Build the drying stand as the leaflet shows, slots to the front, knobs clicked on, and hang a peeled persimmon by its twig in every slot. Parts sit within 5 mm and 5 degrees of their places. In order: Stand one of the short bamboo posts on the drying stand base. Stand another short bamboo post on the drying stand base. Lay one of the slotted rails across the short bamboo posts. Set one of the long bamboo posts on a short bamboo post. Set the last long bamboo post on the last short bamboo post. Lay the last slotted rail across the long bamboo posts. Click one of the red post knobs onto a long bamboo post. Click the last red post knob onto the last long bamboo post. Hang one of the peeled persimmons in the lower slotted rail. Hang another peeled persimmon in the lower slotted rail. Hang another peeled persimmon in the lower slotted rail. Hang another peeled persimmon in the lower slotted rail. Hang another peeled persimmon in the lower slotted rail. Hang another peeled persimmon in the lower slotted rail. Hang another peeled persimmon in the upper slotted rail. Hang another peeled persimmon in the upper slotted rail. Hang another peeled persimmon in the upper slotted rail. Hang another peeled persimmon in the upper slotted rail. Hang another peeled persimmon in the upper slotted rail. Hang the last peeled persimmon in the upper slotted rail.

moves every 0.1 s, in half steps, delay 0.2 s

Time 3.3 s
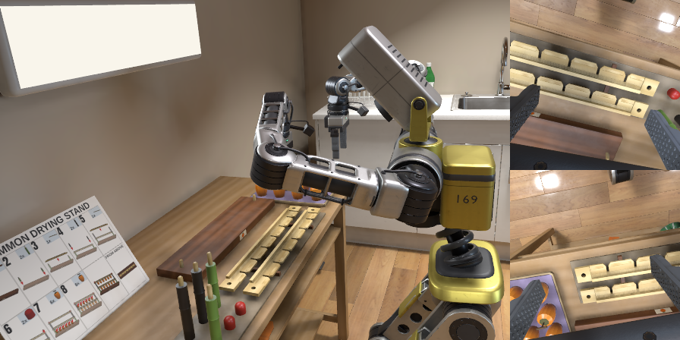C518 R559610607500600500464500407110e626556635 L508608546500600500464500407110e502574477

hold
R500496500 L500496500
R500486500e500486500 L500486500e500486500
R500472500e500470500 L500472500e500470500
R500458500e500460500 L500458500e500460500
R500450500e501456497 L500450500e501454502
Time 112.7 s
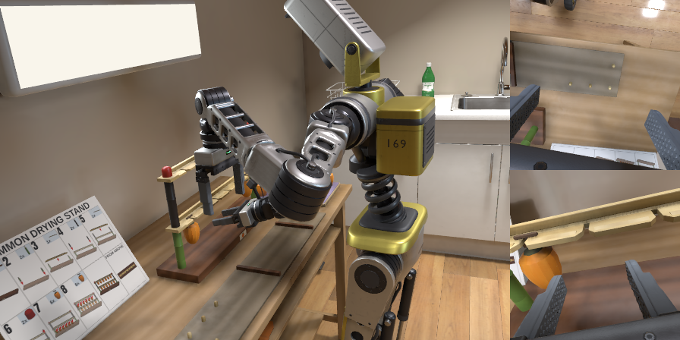C518 R459646582408525532533500595062e549613625 L474593476500600500449500414110e511567421

R553498597e561466580
R552498595
R552496595
R552496595
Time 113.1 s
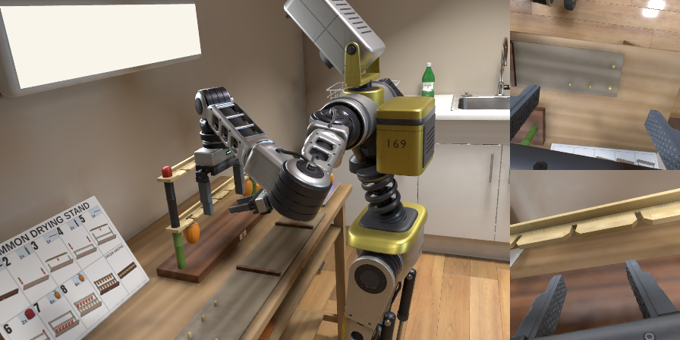C518 R469645600408525531532500595062e559608639 L474593476500600500449500414110e511568421

R553498597
R555498596e575454542
R553496594e573450536
R553496594
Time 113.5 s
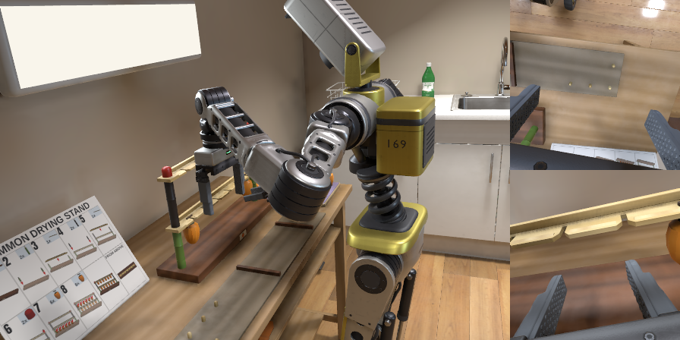C518 R482645623408525531532500595062e580598653 L474593476500600500449500414110e511568421

R553498594
R557500592
R560504590
R565508586501498502500
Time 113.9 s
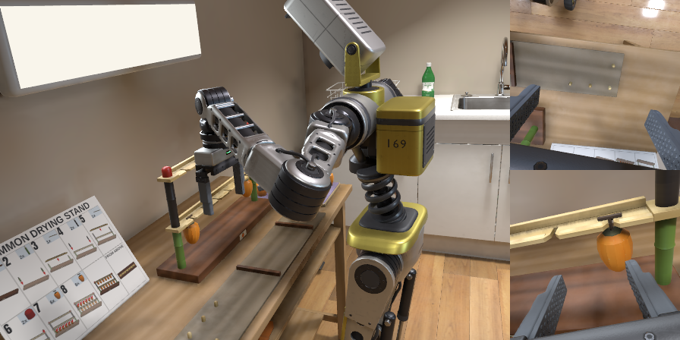C518 R494644644408525531532500595062e597588658 L474593476500600500449500414110e511567421

R569510584
R573514579
R574518574
R570520564
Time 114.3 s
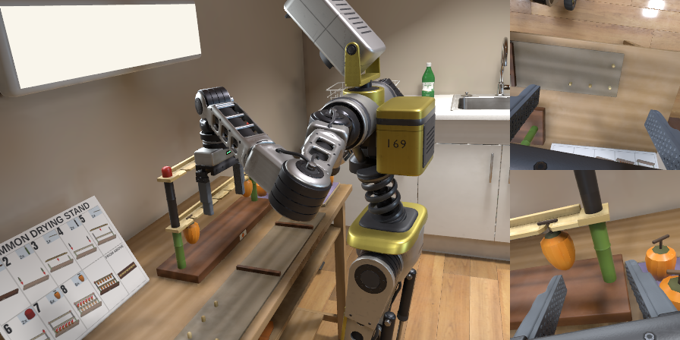C518 R506645660408524530531500595062e607582658 L474593476500600500449500414110e511567421

R560518549
R541512531
R518506512
hold
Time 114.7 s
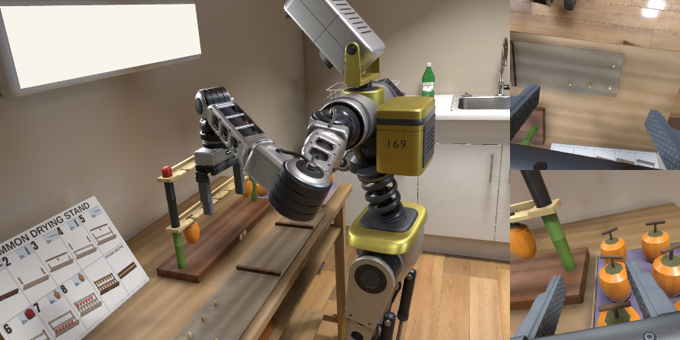C518 R521649674408524530531500595062e615578657 L474593476500600500449500414110e511567421

hold
hold
hold
R499524498500500500497e482510505
R501548497
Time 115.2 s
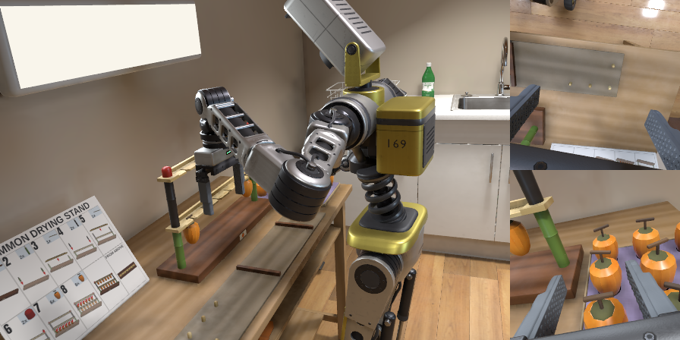C518 R524650675408524530531500595062e616578657 L474593476500600500449500414110e511567421

R499554498
R502552499
R502546499
R500540500
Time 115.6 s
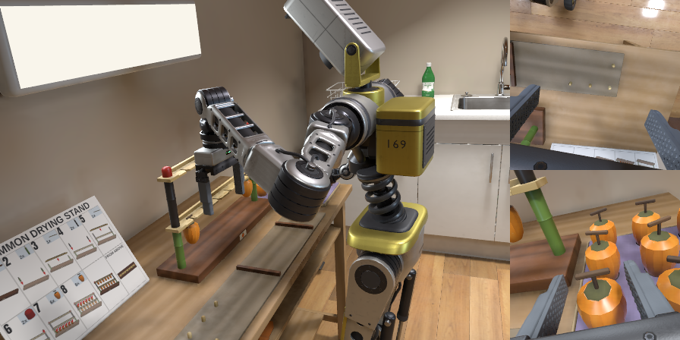C518 R523659675408524530531500595059e611583657 L474593476500600500449500414110e511568421

R500524500499500498503
R500508500
R500500500500500500497
R500500500
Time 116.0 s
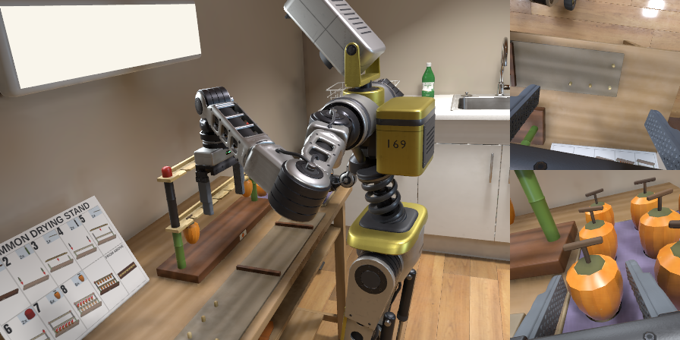C518 R524666675408524529530500595062e607588657 L474593476500600500449500414110e511568421

hold
hold
hold
R500500500500500500497
hold
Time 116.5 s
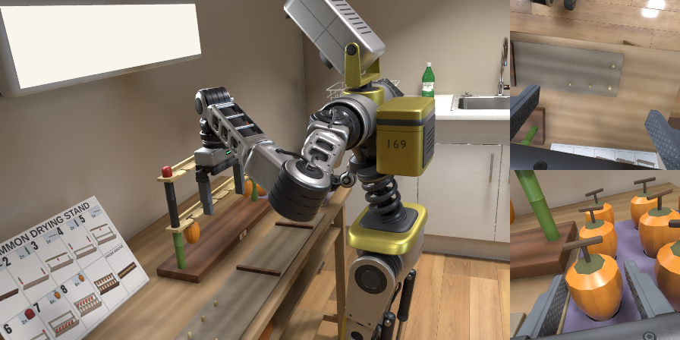C518 R524666675407524529530500595059e607588656 L474593476500600500449500414110e511568421

R500500500500500500497
hold
R500500500500500500497
hold
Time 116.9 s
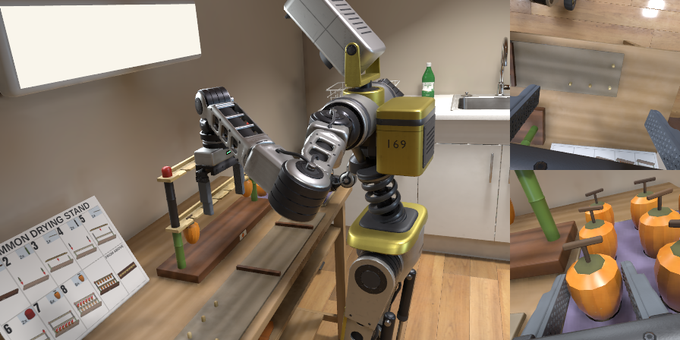C518 R524666675407524529530500595053e607588656 L474593476500600500449500414110e511568421

R500500500500500500497
hold
R498488497500500500497
R495468492
R482460476500502500497
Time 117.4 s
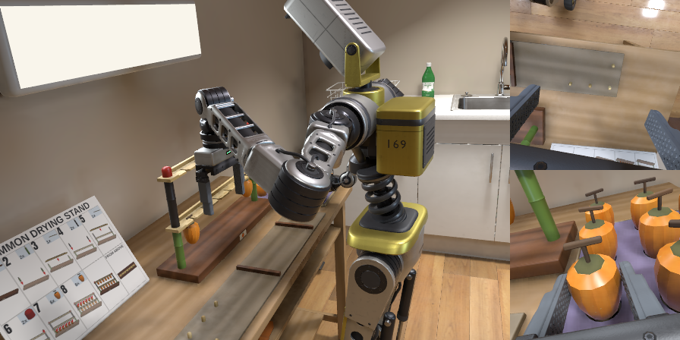C518 R524665675408524529530500595050e607588657 L474593476500600500449500414110e511568421

R465472453
R449484433500502500497
R442488421
R438488414500502500500e458526498
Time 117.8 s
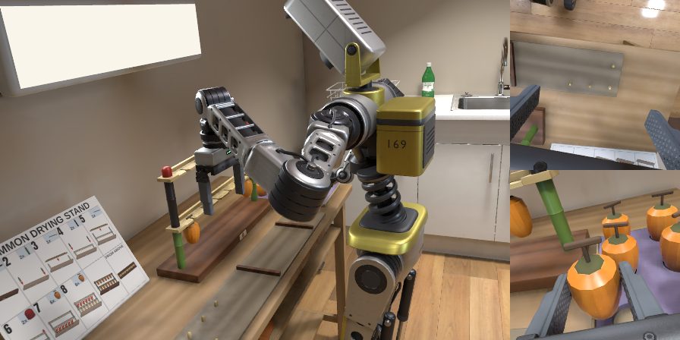C518 R517659666408524531532500595049e608586657 L474593476500600500449500414110e511568421

R436488412e450530496
R436486412501502502500e446534494
R438486414
R438486414500502500500
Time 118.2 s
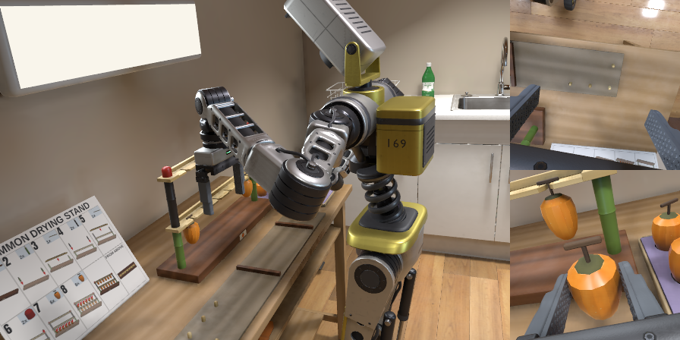C518 R503657647408524532533500594049e598593656 L474593476500600500449500414110e511567421

R438488414500504500500
R439488413
R439488413500502500500e426538467
R438488414500502500500
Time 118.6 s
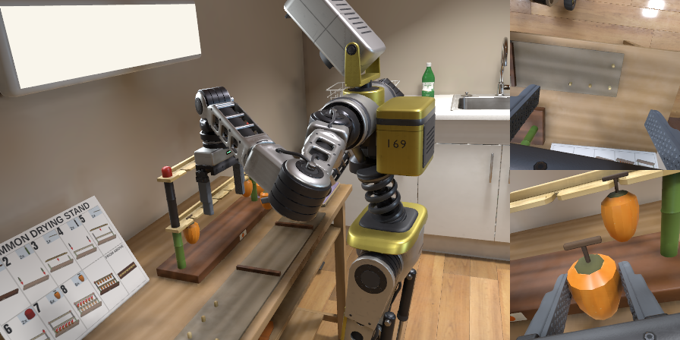C518 R491654630409524534535500594049e588600653 L474593476500600500449500414110e511568421

R438486414500502500500
R439488413500502500500
R439488413500502500500
R438486414500504500500e424524434
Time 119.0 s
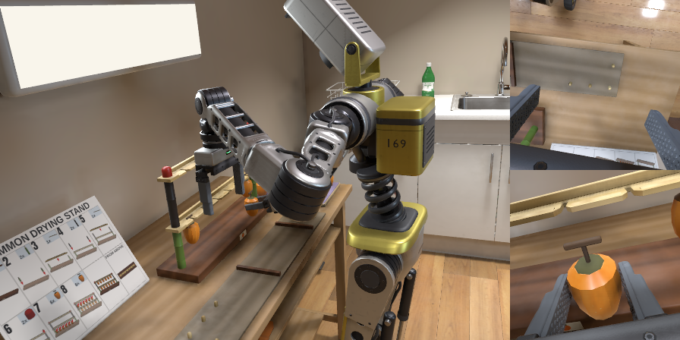C518 R478652612410524536537500593049e572609644 L474593476500600500449500414110e511567421

R439486416e427518431
R438486414500502500500e432514425
R440488415e436512420
R447490422500502500500
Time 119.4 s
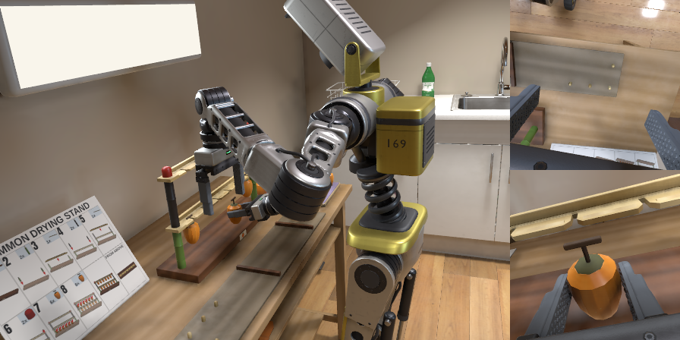C518 R462649591411524538539500592049e552615626 L474593476500600500449500414110e511567421

R455490438
R471492459
R488496482
hold
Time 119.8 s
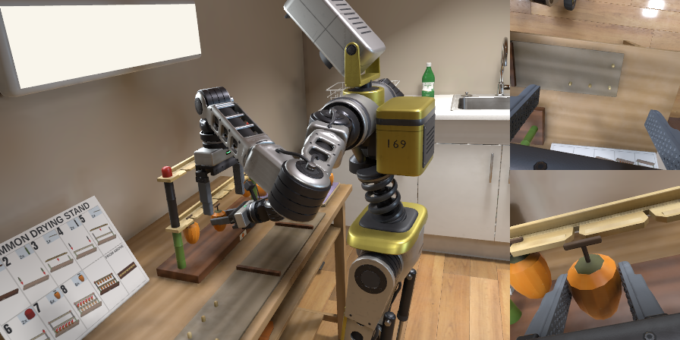C518 R453647577411524539541500591049e543616612 L474593476500600500449500414110e511568421

hold
hold
R484502508
R468504516
R463502517
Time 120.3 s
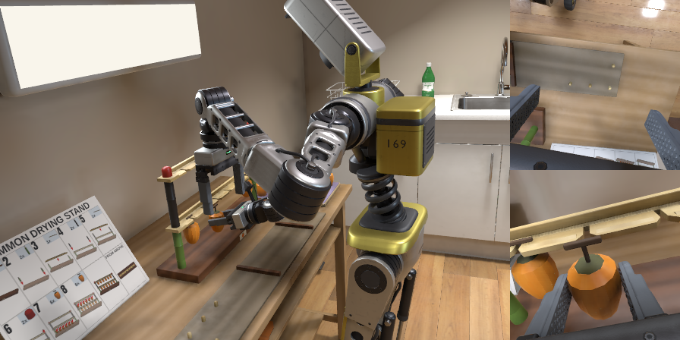C518 R452647577411524539540500592049e543616611 L474593476500600500449500414110e511568421

R466500514
R473500513
R479502511
R487504506
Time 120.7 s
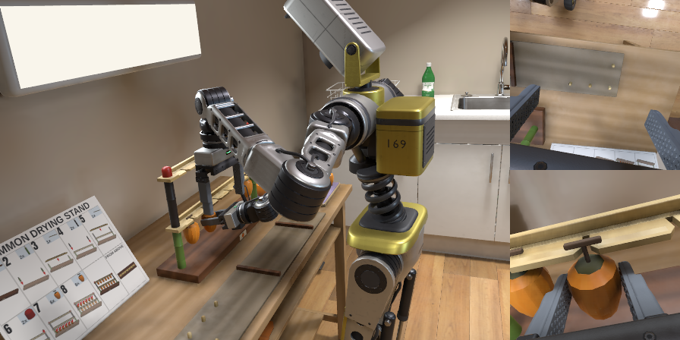C518 R444647580411524539540500591049e540614610 L474593476500600500449500414110e511568421

R494506502
hold
R500502500
hold
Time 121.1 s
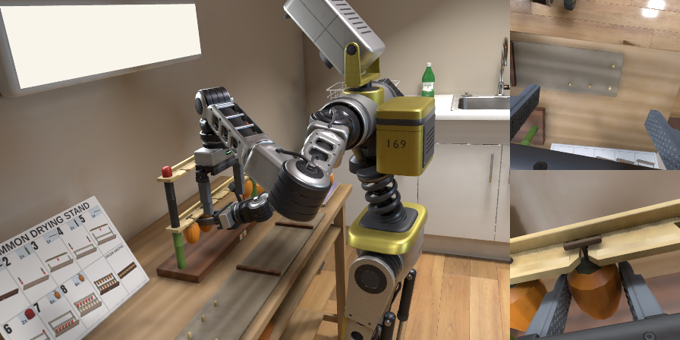C518 R442648581411524539540500592049e539614609 L474593476500600500449500414110e511568421

hold
R500500500500500500513
hold
hold
hold
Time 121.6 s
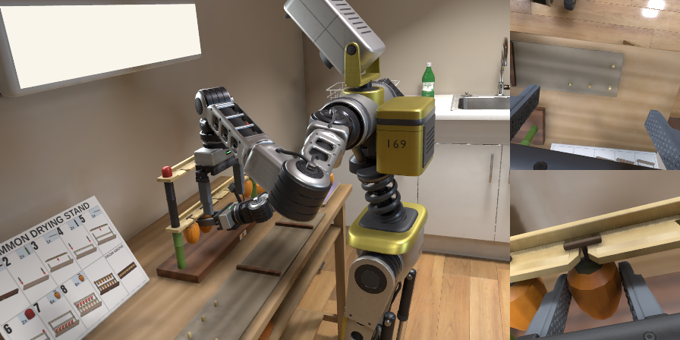C518 R442648581411524539540500592060e539614609 L474593476500600500449500414110e511568421

R506500498
R530496488
R557492478
R569490489500502500500
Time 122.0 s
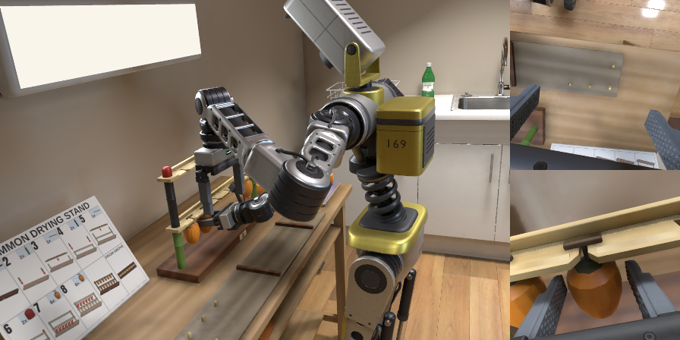C518 R444648580411524539540500592062e540614610 L474593476500600500449500414110e511568421

R568490513500504500500
R565492546500506500500e537502554
R565492572500510500500e543494567
R568492587500512500500
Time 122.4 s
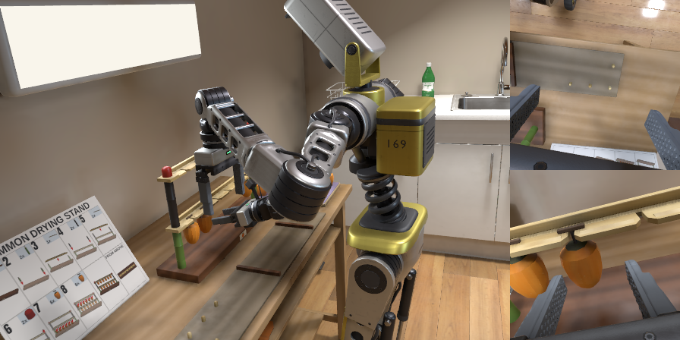C518 R457646581412525540542500591062e546617615 L474593476500600500449500414110e511568421

R569492589501512502500
R569492589501510502500
R569492589500510500500
R569494589500512500500
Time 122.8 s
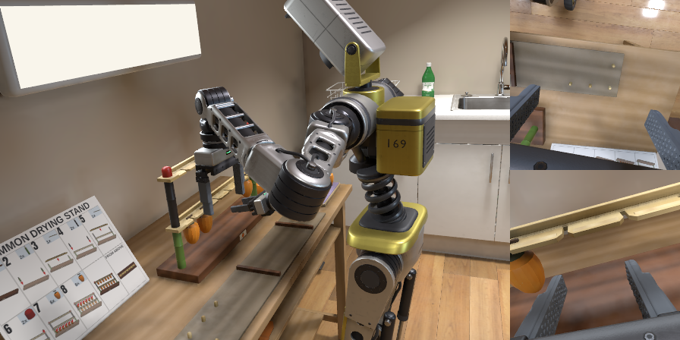C518 R472644599415524547548500588062e557616629 L474593476500600500449500414110e511567421

R570494586500512500500e566470555
R570492586500510500500e567464552
R568492587501510502500e571462547
R570494586501512502500
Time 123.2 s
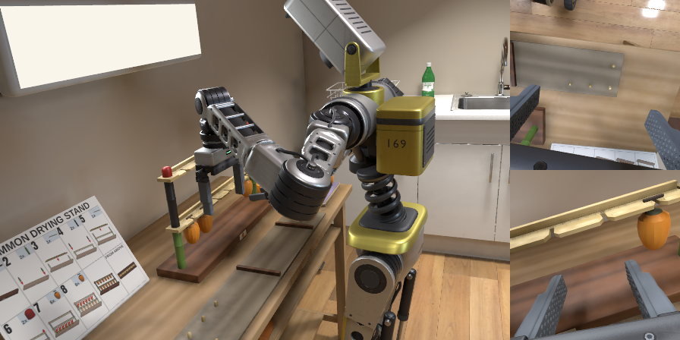C518 R489643620419525554556500583062e576608646 L474593476500600500449500414110e511567421

R570494586500512500500
R570492586500510500500
R570492586500510500500
R570492586500510500500
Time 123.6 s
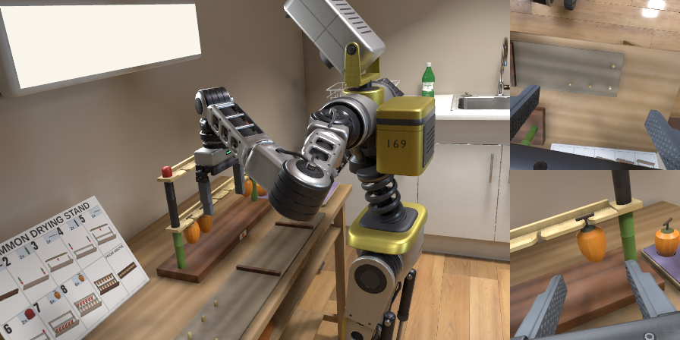C518 R505641639424524560562500579062e593599654 L474593476500600500449500414110e511567421

R569494584500510500500
R570494586502512499500
R570492586502512499500
R570494586500510500500
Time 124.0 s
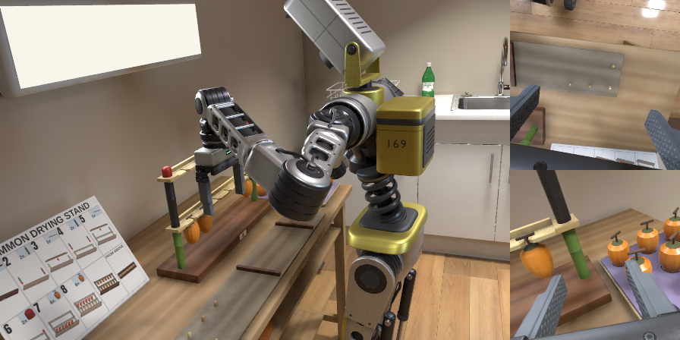C518 R518640655428525565567500574062e605590656 L474593476500600500449500414110e511567421

R571498585500510500500
R571504585500512500500
R570508586500512500500
R569516584500512500500
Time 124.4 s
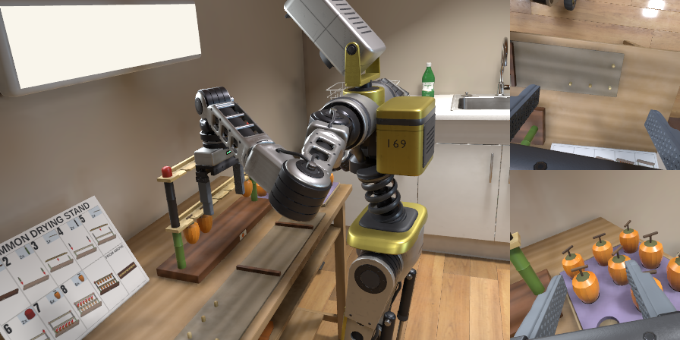C518 R535639676434524571573500568062e620576655 L474593476500600500449500414110e511567421

R570522583500510500500
R568530580500510500500
R563536576500510500500
R553536564500510500500
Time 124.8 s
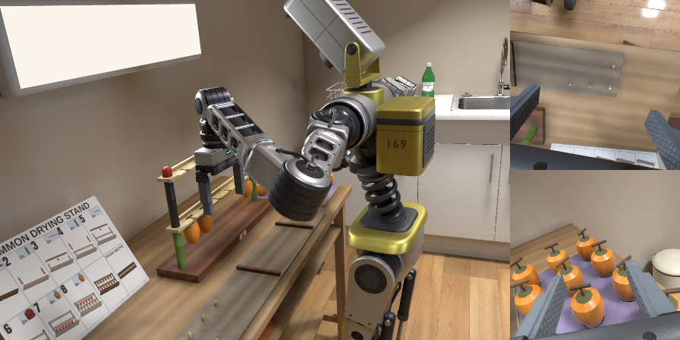C518 R549643692439524576578500563062e624571654 L474593476500600500449500414110e511567421

R540530548
R521518525500504500500
hold
hold
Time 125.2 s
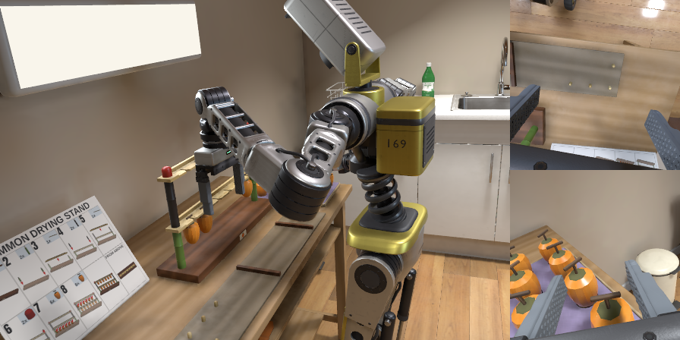C518 R559650705443524579581500558062e623573654 L474593476500600500449500414110e511567421

hold
hold
R502524499500500500497
R502546499e475530506
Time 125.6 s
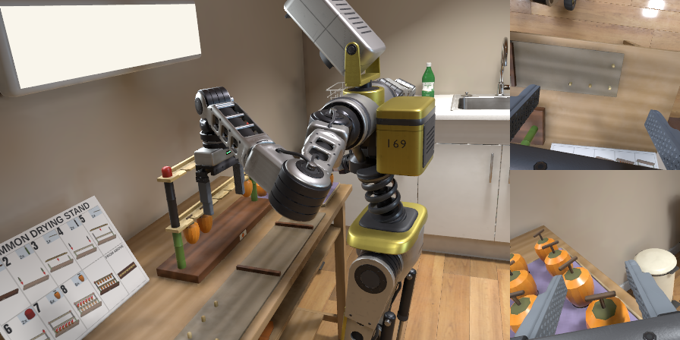C518 R559650705444524579582500558062e623573654 L474593476500600500449500414110e511567421

R499556498
R498548501
R501548497
R502540499
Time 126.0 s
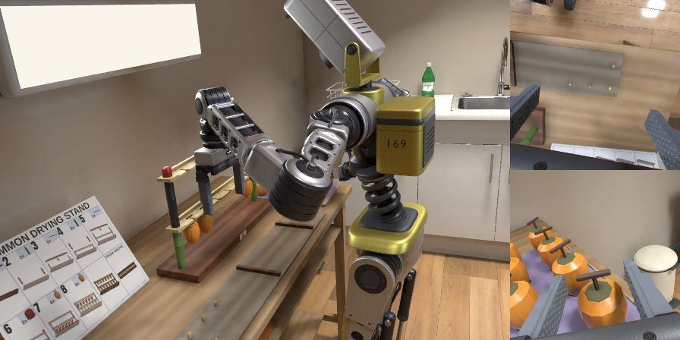C518 R559659705444524579581501558059e619579655 L474593476500600500449500414110e511567421

R502526499
hold
hold
hold
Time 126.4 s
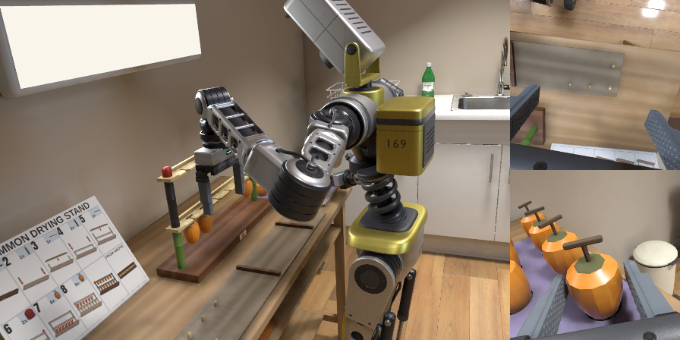C518 R559666704444524579582500558059e615586655 L474593476500600500449500414110e511567421

R498500501500500500497
hold
R500500500500500500497
R500500500500500500497
hold
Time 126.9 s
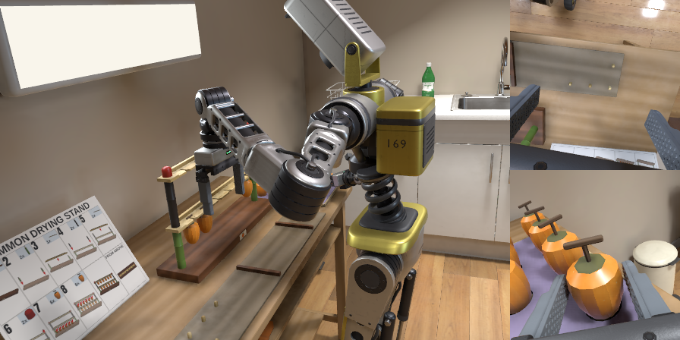C518 R559666705444524579582500558055e615586655 L474593476500600500449500414110e511567421

R500500500500500500497
hold
R500500500500500500497
hold
R500500500500500500497
R498488497
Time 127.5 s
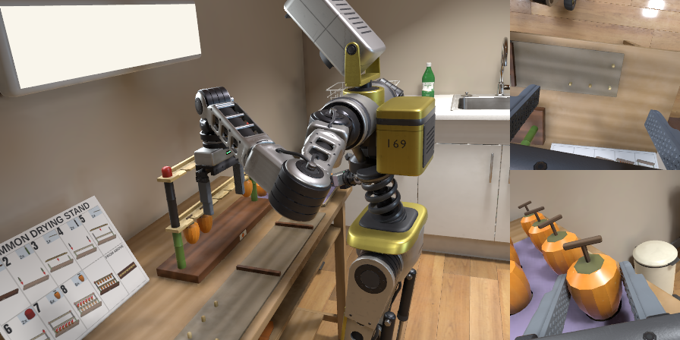C518 R559666705444524579582500558050e615586655 L474593476500600500449500414110e511567421

R495468492500500500497
R482460476500498500500
R464474452500494500500
R449486433500490500497
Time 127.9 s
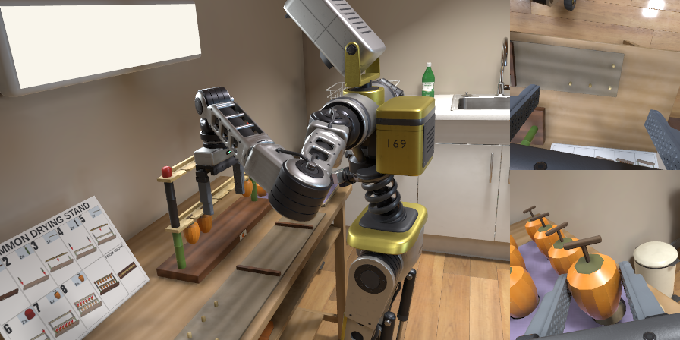C518 R558661702443524579581500558049e617582655 L474593476500600500449500414110e511567421

R441490419500488500500
R438490411500488500500
R437490410500488500500
R435488411501488502500e471524502
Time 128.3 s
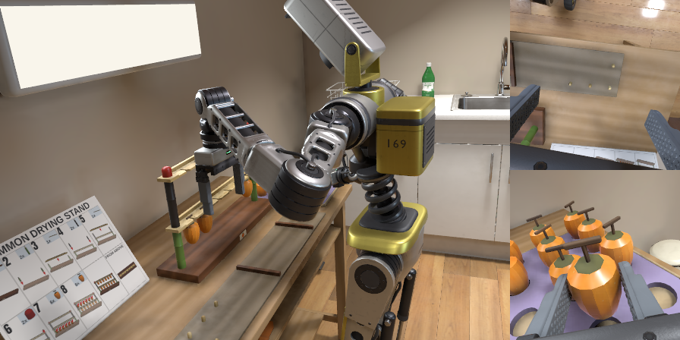C518 R547659688438525575577500564049e617582655 L474593476500600500449500414110e511567421

R435488411501488502500
R434490412500488500500
R436490412500488500500
R433490415500488500500
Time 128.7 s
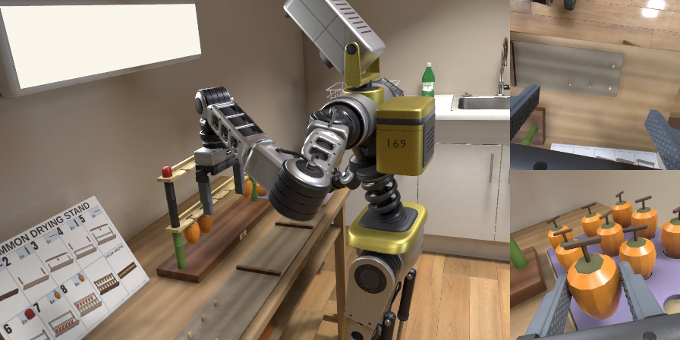C518 R531656666431524568571500571049e610589655 L474593476500600500449500414110e511567421

R431490416500488500500
R429488415501488502500e444540491
R427488416501488502500e438540488
R425490420500488500500e437538483
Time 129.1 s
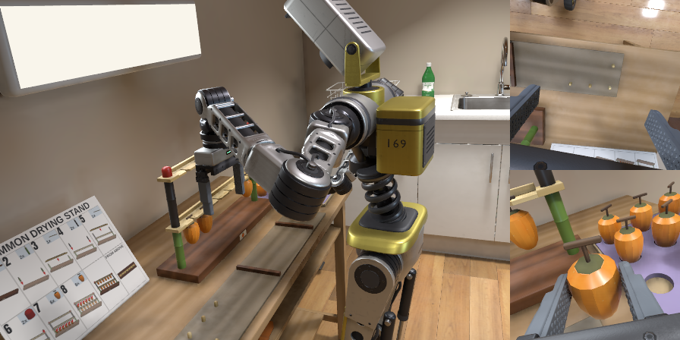C518 R517654647426524562564500577049e600598653 L474593476500600500449500414110e511567421

R424490423500488500500e437536479
R422488424500488500500
R421488425500488500500
R419490426500488500500
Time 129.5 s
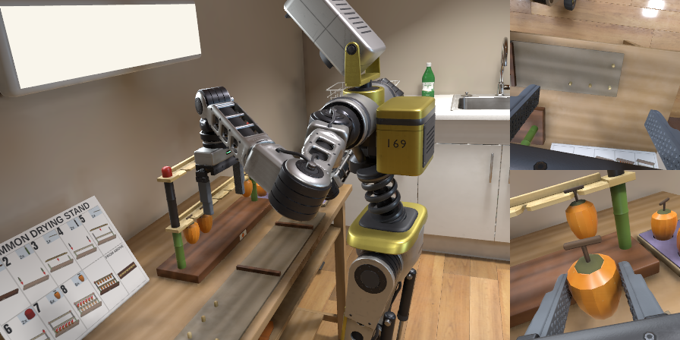C518 R500652630420524556557500582049e585606649 L474593476500600500449500414110e511567421

R418490429500488500500
R420488428500488500500e427518464
R419488426500488500500e426512459
R419488426500488500500e429510456
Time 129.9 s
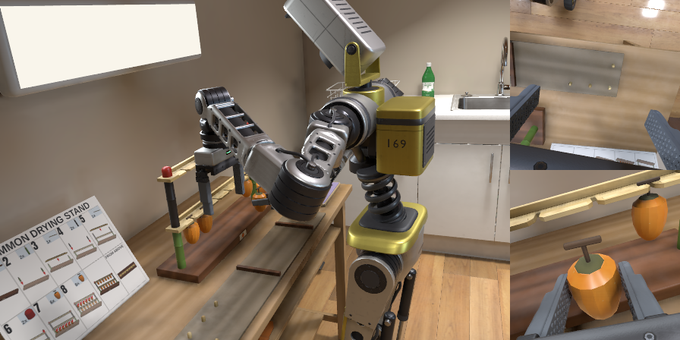C518 R482649614416524549550500587049e570612641 L474593476500600500449500414110e511568421

R420490428498488501500
R428490437498490501500
R442492447500492500500
R463494464500494500500
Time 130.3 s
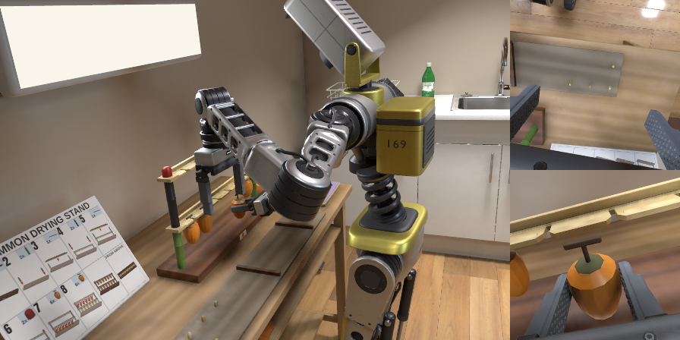C518 R467647600412524542543500590049e559614633 L474593476500600500449500414110e511568421

R484498486
R497500499
hold
hold
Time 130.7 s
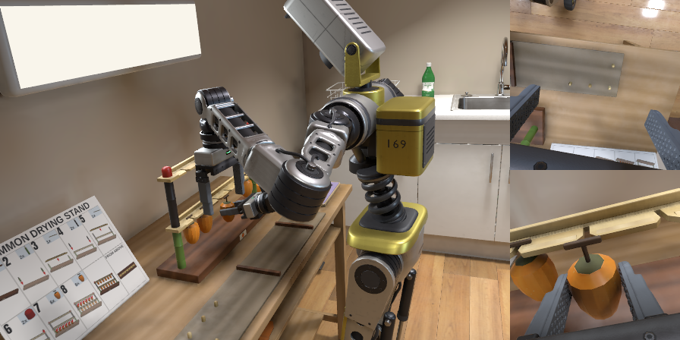C518 R460647595411524540541500591049e552614627 L474593476500600500449500414110e511568421

R485502507500498500500
R471502514
R465502516
R468500513
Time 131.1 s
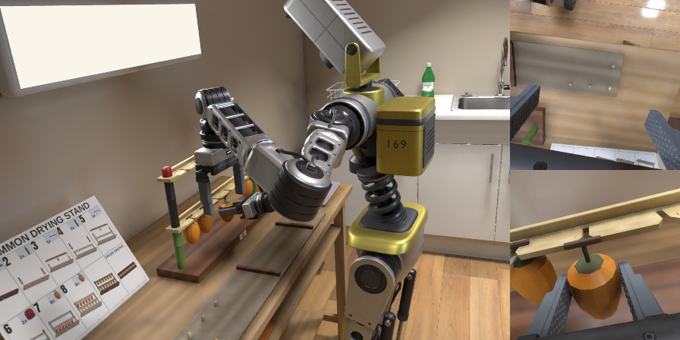C518 R457647596411524539540500592049e551613627 L474593476500600500449500414110e511568421

R472500511
R476500511
R487504506
R497508502
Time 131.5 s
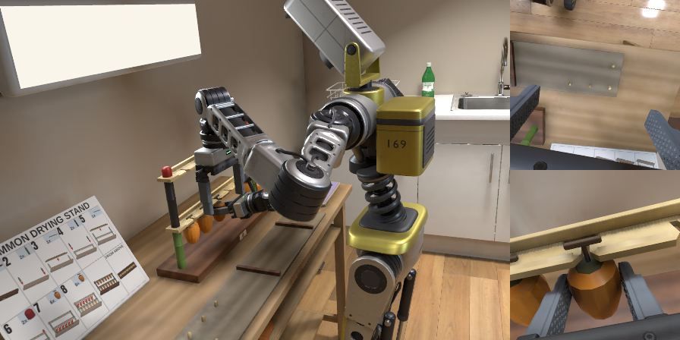C518 R451647599411524539540500592049e548612626 L474593476500600500449500414110e511568421

R500508500
hold
hold
hold
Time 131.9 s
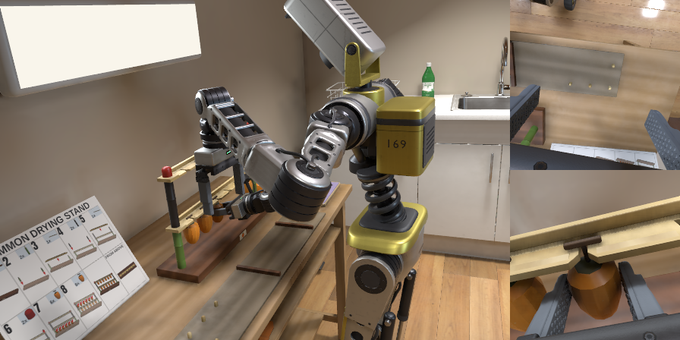C518 R450648599411524539540500592049e548612625 L474593476500600500449500414110e511568421

R500500500500500500513
hold
hold
hold
R517496494
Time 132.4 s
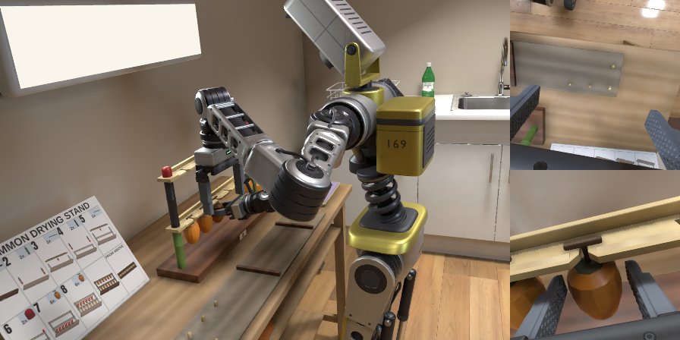C518 R450648599411524539540500592062e548612625 L474593476500600500449500414110e511568421

R546492480e516502514
R569490482500502500500
R576492503500506500500
R577494534500510500500
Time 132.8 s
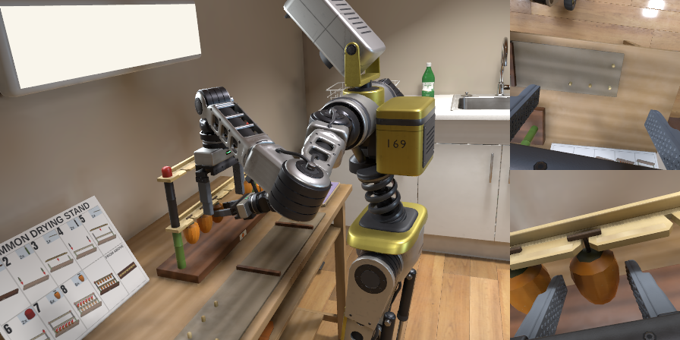C518 R456647596411524539540500592062e550613627 L474593476500600500449500414110e511567421

R579498561500514500500
R581498578500516500500
R583500585502516499500
R583498585500516500500e569478548
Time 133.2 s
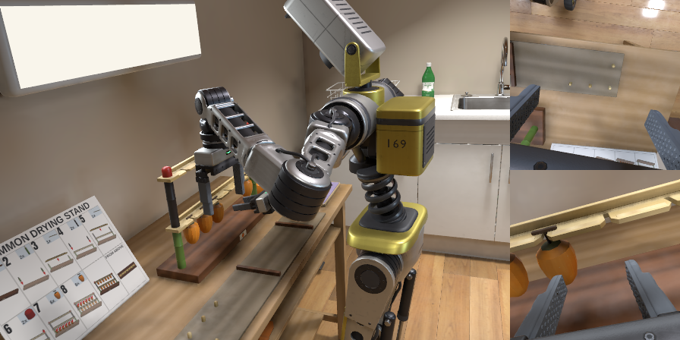C518 R476646607415525547548501588062e564613637 L474593476500600500449500414110e511567421

R584498582500516500500e569474544
R584498582501518502500e570474538
R584500582501518502500e572470534
R584500582500516500500
